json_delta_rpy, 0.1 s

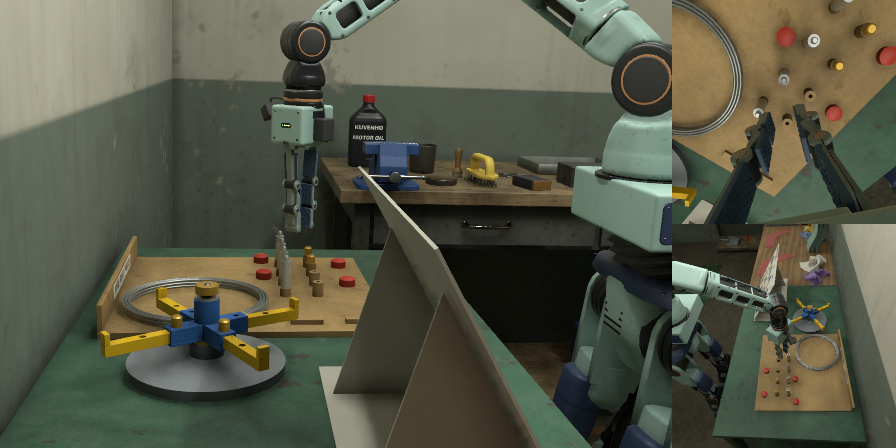R 549 -136 986, 0 0 -100, -59 -81 0, 26. Base. Camera 640 1147 1249, -12 -97 -21, -99 11 4

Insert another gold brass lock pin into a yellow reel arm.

{"arm": {"position": {"x": -5.4, "y": -13.8, "z": -1.1}}}
